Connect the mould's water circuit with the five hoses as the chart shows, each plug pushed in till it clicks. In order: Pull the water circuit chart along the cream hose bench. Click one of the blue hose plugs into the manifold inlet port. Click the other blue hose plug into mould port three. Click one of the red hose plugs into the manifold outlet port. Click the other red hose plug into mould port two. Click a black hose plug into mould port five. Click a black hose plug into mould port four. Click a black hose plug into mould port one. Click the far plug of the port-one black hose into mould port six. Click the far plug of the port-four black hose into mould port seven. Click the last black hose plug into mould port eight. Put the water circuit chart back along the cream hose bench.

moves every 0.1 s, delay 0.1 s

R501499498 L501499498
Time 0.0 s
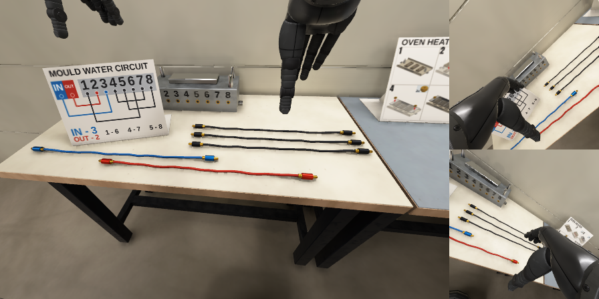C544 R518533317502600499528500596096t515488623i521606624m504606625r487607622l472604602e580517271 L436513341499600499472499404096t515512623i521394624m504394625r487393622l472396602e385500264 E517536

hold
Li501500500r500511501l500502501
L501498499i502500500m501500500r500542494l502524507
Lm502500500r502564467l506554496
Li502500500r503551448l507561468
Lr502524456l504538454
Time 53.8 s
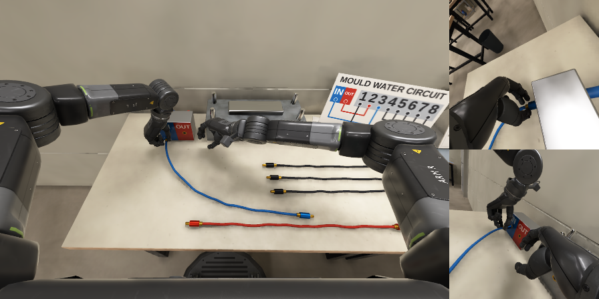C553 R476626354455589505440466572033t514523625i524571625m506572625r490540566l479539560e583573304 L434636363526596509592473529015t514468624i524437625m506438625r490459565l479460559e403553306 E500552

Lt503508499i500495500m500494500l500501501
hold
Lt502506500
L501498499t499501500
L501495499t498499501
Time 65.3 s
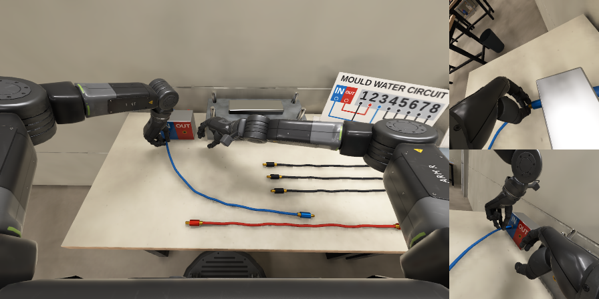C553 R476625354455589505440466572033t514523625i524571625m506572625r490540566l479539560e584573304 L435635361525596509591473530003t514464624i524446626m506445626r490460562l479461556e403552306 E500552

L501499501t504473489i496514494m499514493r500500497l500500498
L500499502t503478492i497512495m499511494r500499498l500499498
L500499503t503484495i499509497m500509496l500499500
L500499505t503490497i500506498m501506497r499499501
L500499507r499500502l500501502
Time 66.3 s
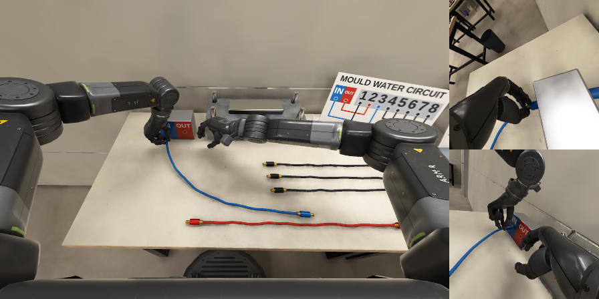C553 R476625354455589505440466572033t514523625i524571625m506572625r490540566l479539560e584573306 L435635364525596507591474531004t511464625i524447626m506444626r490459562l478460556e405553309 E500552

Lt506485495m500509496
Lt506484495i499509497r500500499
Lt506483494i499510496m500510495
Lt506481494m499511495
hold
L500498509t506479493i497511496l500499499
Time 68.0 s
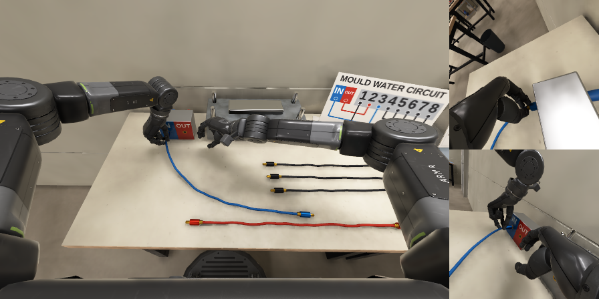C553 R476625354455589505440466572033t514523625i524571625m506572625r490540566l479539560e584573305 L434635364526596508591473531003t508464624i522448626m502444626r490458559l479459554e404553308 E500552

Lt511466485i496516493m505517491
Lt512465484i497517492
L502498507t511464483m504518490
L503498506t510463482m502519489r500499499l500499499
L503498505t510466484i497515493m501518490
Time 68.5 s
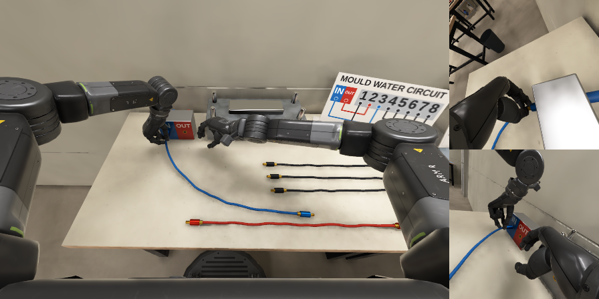C553 R476625354455589505440466572033t514523625i524571625m506572625r490540566l479539560e584573305 L434635364525596508591473531001t509463624i522450625m504444627r490458558l478459553e404552308 E500552

Lt510471488i498513494m501516492
L503500505t508477491i499510495m500513493r500500501l501501501
L502501506t507481494i499508497m497510496r500501501
L502502505t507487496i501506498m496507497r500501502l501501502
L502502505t507488497m498507498r500501503l500501502
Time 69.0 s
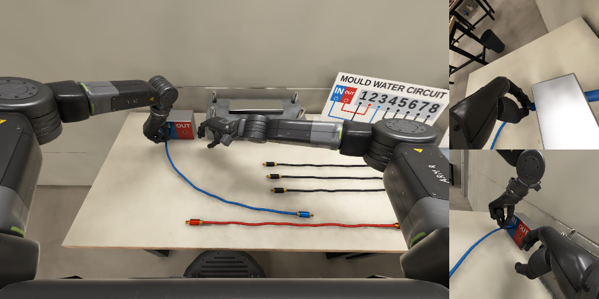C553 R476625354455589505440466572033t514523625i524571625m506572625r490540566l479539560e584573305 L434635365525596508591473531002t508464625i523449625m508446626r490458559l479459553e405552308 E500552

Lt508486497m499507497l500500502
Lt508485496i499506498m499508497
L503501506t508484495
L503500506t508483495i499508497m498509496
Lt508481495
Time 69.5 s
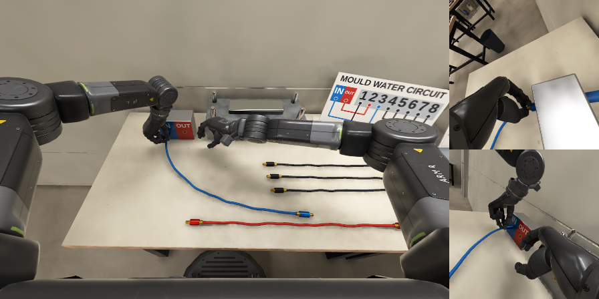C553 R476625354455589505440466572033t514523625i524571625m506572625r490540566l479539560e584573305 L434635365525596508591473531002t508464625i523449626m507446626r490459561l478460555e405553308 E500552

Lt508481494i498509497m499510495
L503500506t508479493
Lt508478492i497510496m499512494r500500499
Lt508477492i497511496
L503501506t508476491i497512495l500500499
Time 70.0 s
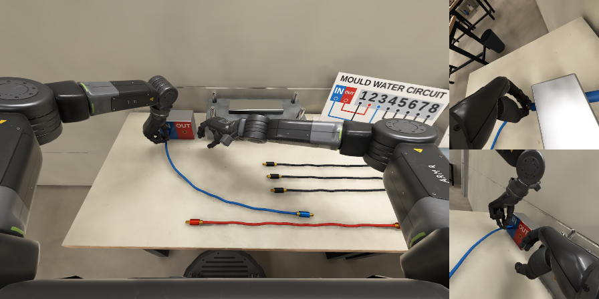C553 R476625354455589505440466572033t514523625i524571625m506572625r490540566l479539560e584573305 L434635365525596508591473531001t509463625i523449626m508445626r490459561l478460555e405553308 E500552

L504502506t508475491m497513494
Lt508474490i497513495m497514493
L505501506t509473490m498515493r500500499
L505500506t510472489i497514494m500515492
L505499505501501500500t511471488m500516492l501500499
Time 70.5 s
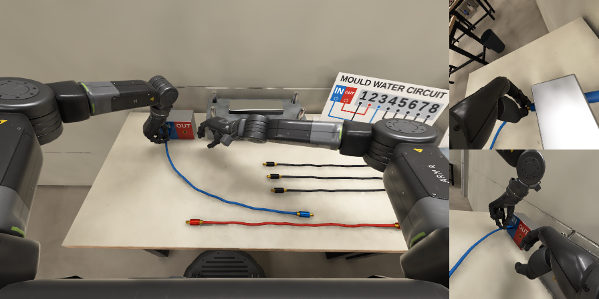C553 R476625354455589505440466572033t514523625i524571625m506572625r490540566l479539560e584573305 L434635365525596508591474531001t507463625i522450626m505445627r490459560l478460555e405553308 E500552

Lt510469487i497515493
L504500506m497517491r500499499
L503501507t508467486i496517493m495517491
Lt508472489i497515494m496515493
Lt508477492i499512495m497513494
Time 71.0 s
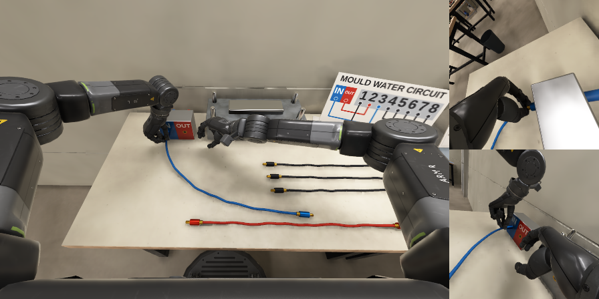C553 R476625354455589505440466572033t514523625i524571625m506572625r490540566l479539560e584573305 L434635365525596508592474530001t509463625i521449626m508445627r490458559l479460554e405552308 E500552

L503501505t507483495i500509497m497510496r500500501l500500501
R501500501 Lt506488497i500506498m497508497r500501502
hold
Lt508485496i499507497m499509496r500501502l500500502
L504500504
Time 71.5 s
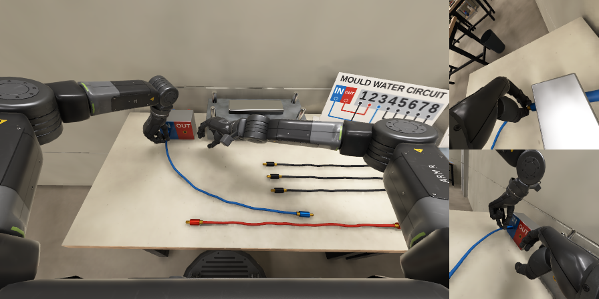C553 R476625354455589505440466572033t514523625i524571625m506572625r490540566l479539560e584573305 L434635365525597508591474531001t509464625i524450626m508446627r490459561l479460555e405553308 E500552

L504501500t507483495i498508497m498510495
L504501497t507482495i498508497
Lt508480494m498511495l500500499
Lt507482494i498507497m498510495
Lt507490497i499500500m499504497r499500501l500501501
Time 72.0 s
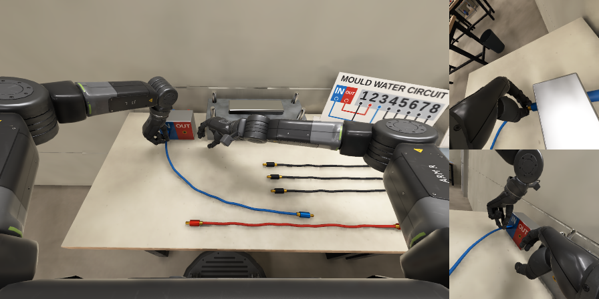C553 R476625354455589505440466572033t514523625i524571625m506572625r490540566l479539560e584572304 L434635363525596509591473531000t509464625i524451625m508446627r491459562l478460556e404552307 E500552

Lt506499499i500497499m499496498r500500502l501501503
Lt506503499i500493499m499493498r500500502l501501504
Lt506503499i501488500m499494499r500500502l500500502
Lt505504500i500489500m499495500r500500502l500500501
Lm500498500
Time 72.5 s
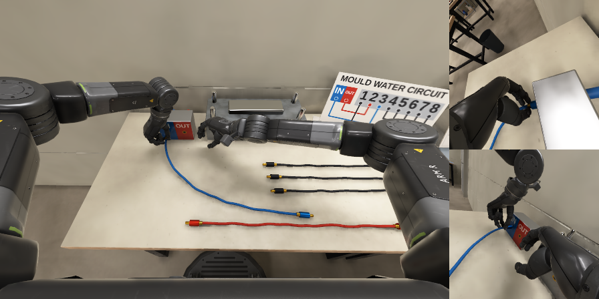C553 R476625354455589505440466572033t514523625i524571625m506572625r490540566l479539560e584573304 L435635363525596509592473530012t515467624i524441625m506439625r490459564l479461559e404552307 E500552

Lt500501500i499500500m500501500
L500498498t499505500i500497500m500496500
Lt499506500i500496500m500494500
hold
hold
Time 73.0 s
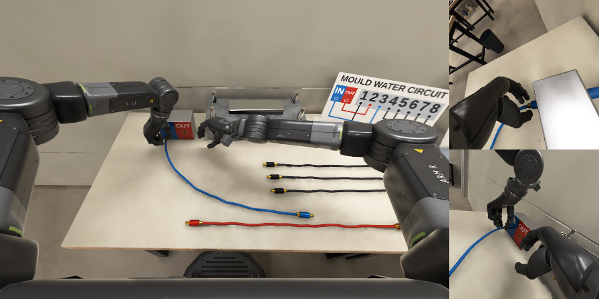C553 R476625354455589505440466572033t514523625i524571625m506572625r490540566l479539560e584573304 L435635363525596509592473530024t515472624i524434625m506434625r490459566l479461559e404552307 E500552

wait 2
L500498499
L500495499
L500488500
L500478501
L500477501
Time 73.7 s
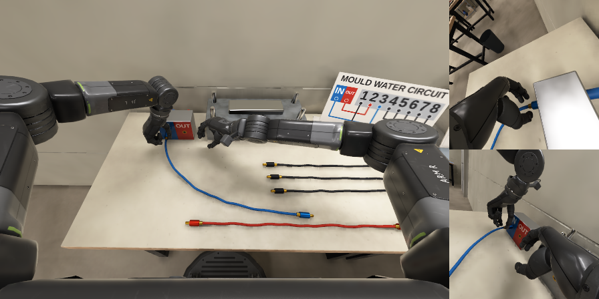C553 R476625354455589505440466572033t514523625i524571625m506572625r490540566l479539560e584573304 L434633363525596509592473530026t515474624i524432625m506432625r490459566l479461559e403551306 E500552

L501485500
hold
L501499499
hold
Lt500501500i500499500m500499500
L500497498
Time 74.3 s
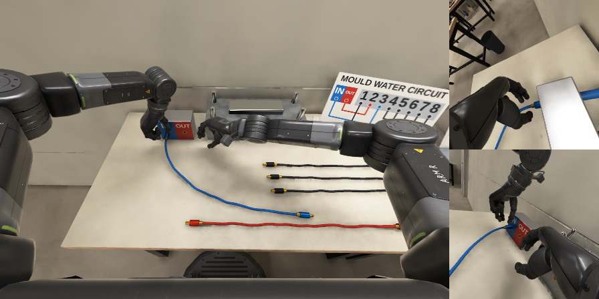C553 R476625354455589505440466572033t514523625i524571625m506572625r490540566l479539560e584573304 L434627363525596509592473530026t515474624i524432625m506432625r490459566l479461559e403548306 E500552

L500495496t500502500i500498500m500498500
L500490494i500499500m500499500
L501488493i500499500m500499500
L501488494t500501500
L501492495
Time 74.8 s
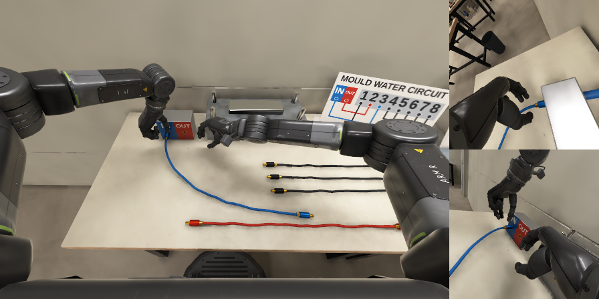C553 R476625354455589505440466572033t514523625i524571625m506572625r490540566l479539560e584573304 L435624362525596509592473530030t515476624i524431625m506431625r490459566l479461559e401547305 E500552

L500495497
hold
hold
hold
B500497504
B498486517
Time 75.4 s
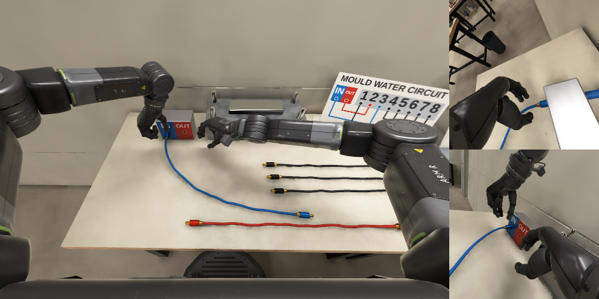C553 R476625354455589505440466572033t514523625i524571625m506572625r490540566l479539560e584573304 L434623361525596509592473530031t515476624i524430625m506430625r490459566l479461559e400545305 E500552

B497470535
L505497498 B496457549
B495452554
B495456551
B497466539
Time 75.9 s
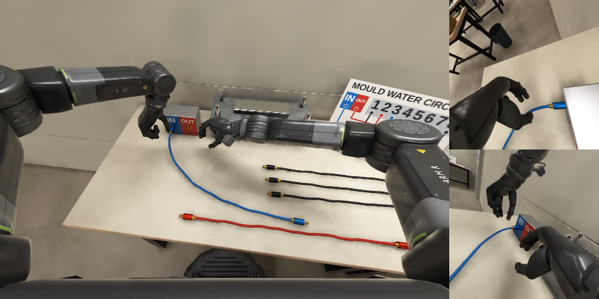C553 R477625354455589505440466572033t514523625i524571625m506572625r490540566l479539560e585573304 L436622361525596509592473530031t515476624i524430625m506430625r490459566l479461559e401545305 E500552

B498482522
hold
hold
hold
hold
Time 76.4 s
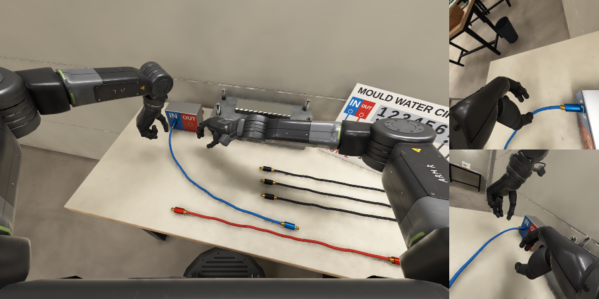C553 R475625354455589504440466572033t514523625i524571625m506572625r490540566l479539560e583573304 L434623361525596509591473530031t515476624i524430625m506430625r490459566l479461559e400546304 E500552

hold
hold
hold
hold
hold
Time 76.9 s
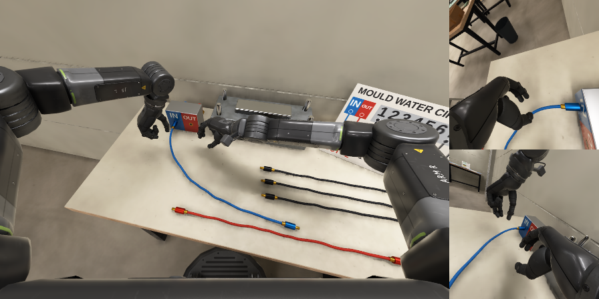C553 R476625354455589505440466572033t514523625i524571625m506572625r490540566l479539560e583573304 L434622361525596509592473530031t515476624i524430625m506430625r490459566l479461559e400545305 E500552

hold
B499500498
B496498489
B490494474
B484491457
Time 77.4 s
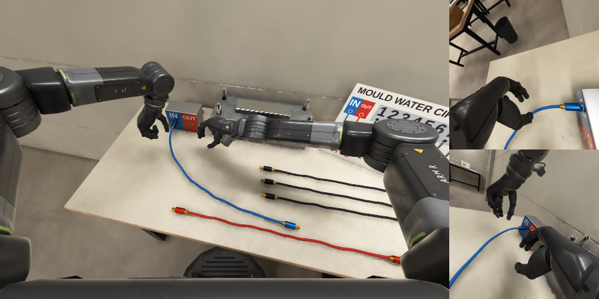C553 R476625353455589505440466572033t514523625i524571625m506572625r490540566l479539560e584573304 L435623361525596509592473530031t515476624i524430625m506430625r490459566l479461559e401545304 E500552

B479489444
B476488435
B474487430
B473487429
B475487433
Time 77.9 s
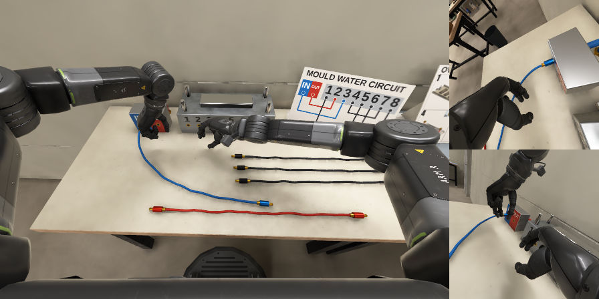C553 R476625353455589505440466572033t514523625i524571625m506572625r490540566l479539560e584573304 L434622361525596509592473530031t515476624i524430625m506430625r490459566l479461559e400545304 E500552

B479489443
B484492456
B489495470
hold
hold
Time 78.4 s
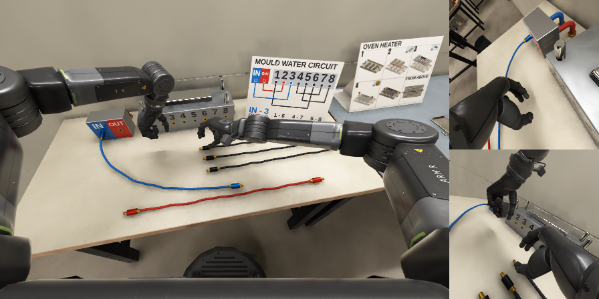C553 R476625354455589505440466572033t514523625i524571625m506572625r490540566l479539560e583573305 L434622361525596509592474530031t515476624i524430625m506430625r490459566l479461559e400546306 E500552

hold
hold
hold
hold
hold
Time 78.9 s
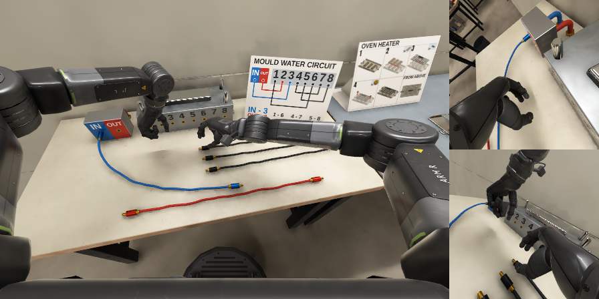C553 R476625354455589505440466572033t514523625i524571625m506572625r490540566l479539560e584573304 L435623361525596509592473530031t515476624i524430625m506430625r490459566l479461559e400545304 E500552

hold
hold
hold
hold
R505492499499502499500 L504499496501503500500
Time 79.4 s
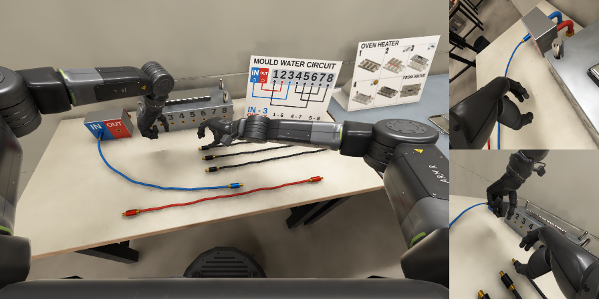C553 R476625354455589505440466572033t514523625i524571625m506572625r490540566l479539560e584573304 L434623361525596509592473530031t515476624i524430625m506430625r490459566l479461559e400545305 E500552

R510484500499505497500 L508499493501506501500
R518472502498510494500 L515499489502511502500
R524463503496513492500 L521499485503515503500
R528455505495516491500 L526500482503518503500
R528454505495516490500 L527501481503520503500
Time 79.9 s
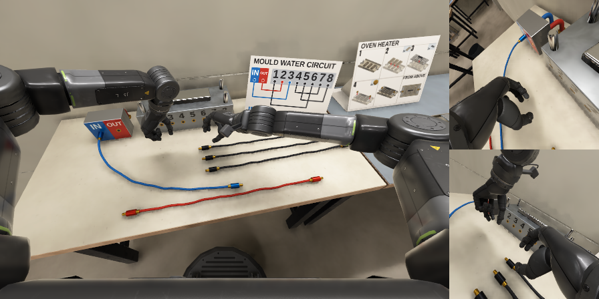C553 R483616355462592507447472580033t514523625i524571625m506572625r490540566l479539560e588567303 L440623357524597508595475516031t515476624i524430625m506430625r490459566l479461559e400544304 E500552

R526459504496515490500 L526501481503520503500
R522465503496512492500 L525501481503520503500
R514476501497508494500 L526500482503520503500
R508486501498505497500 L527500482503520503500
R503495499 L527500481503519503500
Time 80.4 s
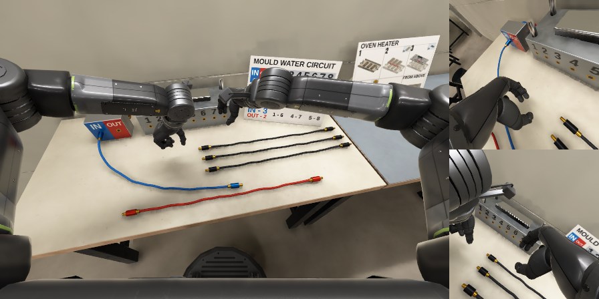C553 R495598358477597507464484592033t514523625i524571625m506572625r490540566l479539560e591552304 L453624348521598505596480481031t515476624i524430625m506430625r490459566l479461559e403543306 E500552

L525500481503519503500
L526500482503520503500
R500499499 L526501482503520503500
L526501481503520502500
L526501481503520502500
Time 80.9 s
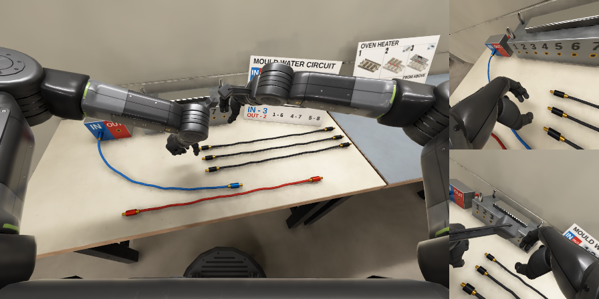C553 R496597358478597507466486593033t514523625i524571625m506572625r490540566l479539560e591551304 L466624339517598504585487449031t515476624i524430625m506430625r490459566l479461559e409541309 E500552

L526500481504520503500e518494505
Re500497500 L526500481504519503500
L525500481503519503500
L525500481503519503500
R500501499500500499500 L525503481503520503500
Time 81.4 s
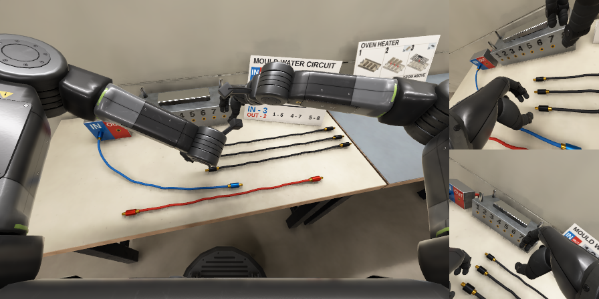C553 R496597358477597507465485593033t514523625i524571625m506572625r490540566l479539560e591551304 L479625330514599504563495422031t515476624i524430625m506430625r490459566l479461559e419539311 E500552

L525502481503520503500e516511504
L525503482503520503500e513518504
L524507482503519502500
L522508483503519502500
L520511483503518502500
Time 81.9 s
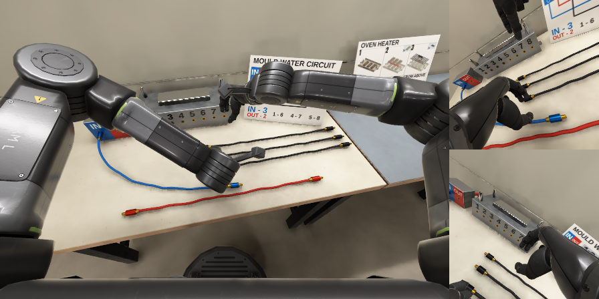C553 R496597358478597507465486593033t514523625i524571625m506572625r490540566l479539560e590550304 L491627322510599506533502406031t515476624i524430625m506430625r490459566l479461559e427543313 E500552

R499499499 L516508487502514502500e514507502
L510505492502509501500e506509501
L505502496501504500500e500507501
Le500504500
L499499499500500500500
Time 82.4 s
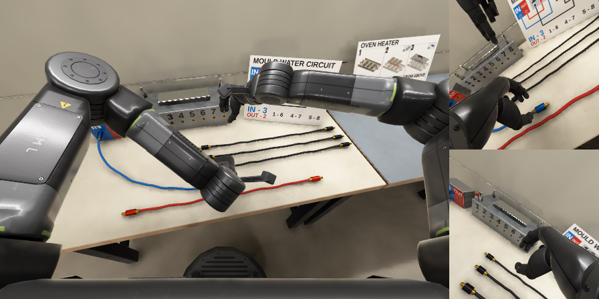C553 R495597358478597507465486593033t514523625i524571625m506572625r490540566l479539560e590550304 L498631316508599507512506401031t515476624i524430625m506430625r490459566l479461559e433547314 E500552

hold
hold
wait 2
R499498499 L499499500
hold
hold
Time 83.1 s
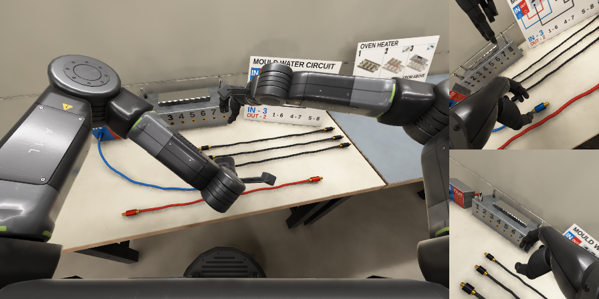C553 R495597358478597507465486593033t514523625i524571625m506572625r490540566l479539560e590551304 L499631316508599507512506401031t515476624i524430625m506430625r490459566l479461559e433547314 E500552

R499499499
hold
hold
L499499499
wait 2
L502507500t500498500i500502500m500501500
L506516502t501492499i499505499m500504499r500500499l500500499
L508524503t500498500i500501500m500501500r500500501l500500501
L508525503t501488497i499506498m500506498r500500499l500500499
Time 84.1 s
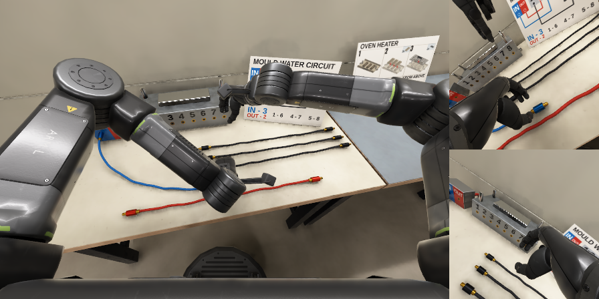C553 R495597358478597507465486593033t514523625i524571625m506572625r490540566l479539560e590551304 L499634317508599507512506401027t515474624i524432625m506432625r490459565l479461559e434550315 E500552

L505521501t499502501i500500501m500500501r500500501l500500501e504520500
L502514500501499499500t500494499i500503500m500503500r500500499l500500499e500520499
L500511499t499506502i501497501m500498501r500500501l500500501e496518499
L499509499e496517498
L499506499i500498500
